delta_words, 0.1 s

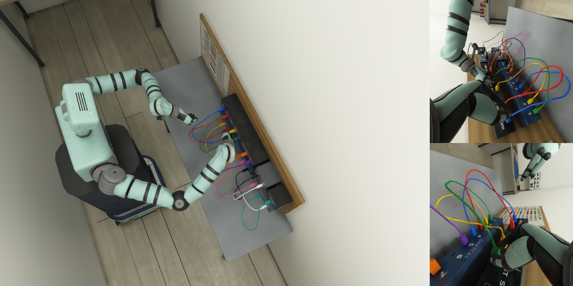R 121 1484 573, 55 80 23, -41 2 91, 3, tips 14 28 104, 14 49 105, 6 38 52. L -73 1450 679, 49 70 51, -72 0 70, 0, tips 13 -32 104, 13 -47 106, 5 -36 62. Base. Camera 2576, 2 94 35, 100 -2 0

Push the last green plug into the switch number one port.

R right 3 down 1 away 1 tipaway 0 close 3t503529485i505472484m500500500 L right 1t500500500i500500500m500500500 B500500500
